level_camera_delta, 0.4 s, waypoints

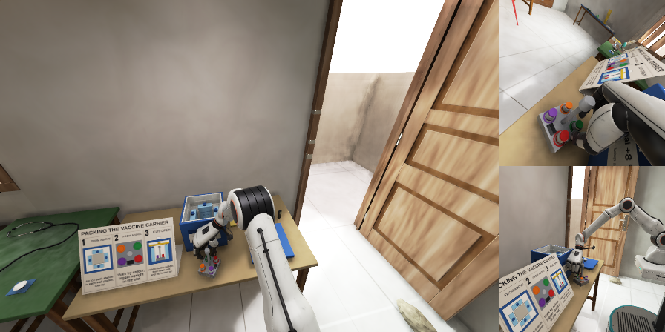R -226 838 560, 0 100 0, -96 0 -30, 20, tips 21 37 176, 22 95 178, 9 61 99, -14 58 87, -30 55 79. Base. Camera 900, 0 47 88, 100 0 0

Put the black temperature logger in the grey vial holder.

R513361510500507500501t500499500i500501500m500500506r500499506l500500505 B500500500
